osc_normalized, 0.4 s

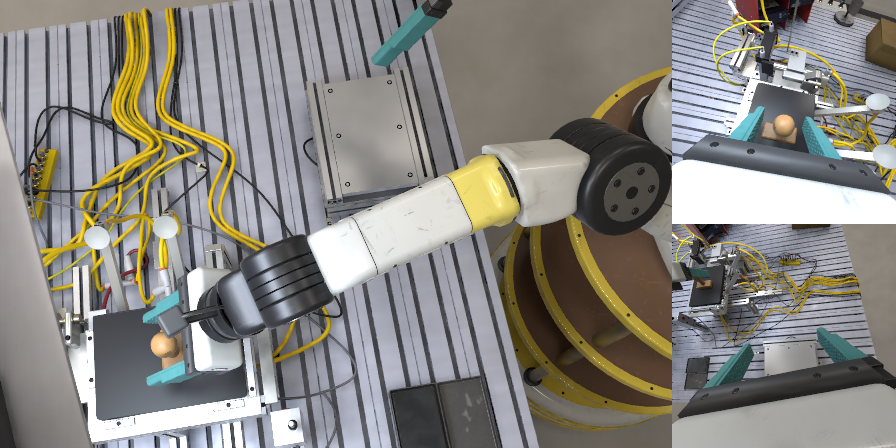R 610 -219 345, 57 8 -82, 14 -99 0, 109. L 930 120 210, 67 0 -74, 0 -100 0, 66. Camera 734 306 1037, -5 -35 -93, -99 16 -1

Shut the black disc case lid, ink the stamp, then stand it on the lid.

[0.000, 0.000, 0.000, 0.000, 0.000, 0.000, -0.98, -0.122, 0.009, 0.133, 0.000, 0.000, 0.000, -0.33]
